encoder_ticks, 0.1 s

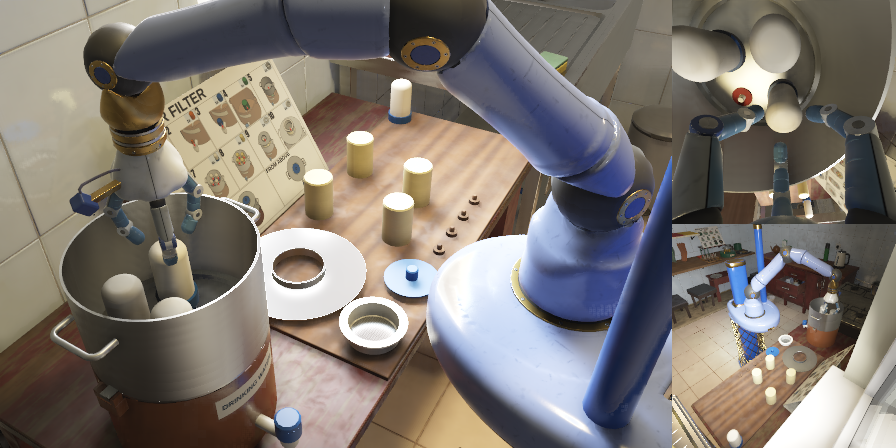R joints -68 41 -42 78 25 69 49, 466 353 273, 4 -3 -100, 91 -41 5, 55, tips 0 -34 146, 30 20 146, -33 14 146. Torso joints 585. Base. Camera -144 671 805, 54 -57 -62, -73 -68 -1
1277,2516,1575,2940,2331,2835,2609,55,0,-34,146,30,20,146,-33,14,146,585,0,0,2048

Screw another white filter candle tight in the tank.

1269,2520,1573,2950,2327,2823,2611,54,0,-35,146,31,18,146,-31,17,146,585,0,0,2048
